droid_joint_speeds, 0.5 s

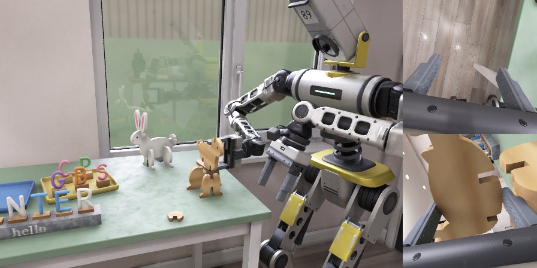R joints 16 60 -72 133 -61 -72 12, 403 -204 892, 100 2 0, 0 0 -100, 85. L joints 80 44 -84 125 -118 85 69, 421 114 909, 38 -9 -92, -21 -98 1, 80. Torso joints 369. Base. Camera 967 653 1267, -50 -82 -28, -86 52 2

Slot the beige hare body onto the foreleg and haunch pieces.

[0.04, -0.02, -0.07, -0.05, -0.03, -0.02, 0.04, 0.36, 0.00, 0.00, 0.00, 0.00, 0.00, 0.00, 0.00, 0.27, 0.001, 0.000, 0.000, 0.000]
